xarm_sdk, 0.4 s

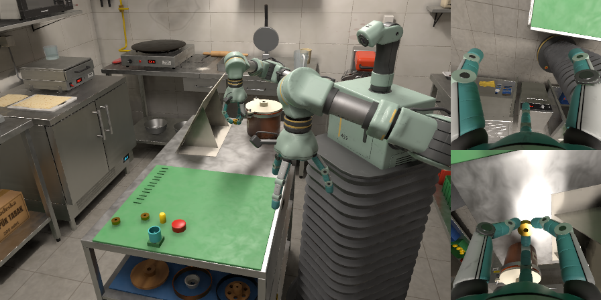R 330 -449 183, 0 1 -100, 23 -97 -1, 23, tips 0 -19 146, 16 9 146, -19 11 146. L 490 235 303, 0 0 -100, 0 -100 0, 142, tips 0 82 147, 71 -41 147, -71 -41 147. Base. Camera 905 842 779, -33 -82 -46, -92 39 -3
right.set_servo_cartesian([329.8, -448.7, 182.6, -179.7, -0.4, 13.3])
right.set_gripper_position(138)
right.move_thumb(0.0, -18.6, 145.8)
right.move_index(15.9, 9.2, 146.2)
right.move_middle(-18.7, 10.7, 145.8)
left.set_servo_cartesian([490.2, 235.4, 302.9, 179.9, 0.0, 0.0])
left.set_gripper_position(850)
left.move_thumb(0.0, 82.0, 146.6)
left.move_index(71.1, -41.1, 146.5)
left.move_middle(-71.1, -41.1, 146.5)
base.move(0.0, 0.0, 0.0)

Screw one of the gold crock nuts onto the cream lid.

right.set_servo_cartesian([252.0, -540.8, 181.8, -179.7, -0.2, 0.1])
right.set_gripper_position(50)
right.move_thumb(0.0, -7.5, 140.7)
right.move_index(1.3, 2.1, 138.7)
right.move_middle(-2.7, 0.6, 136.8)
left.set_servo_cartesian([490.2, 235.3, 302.9, 180.0, -0.1, 0.0])
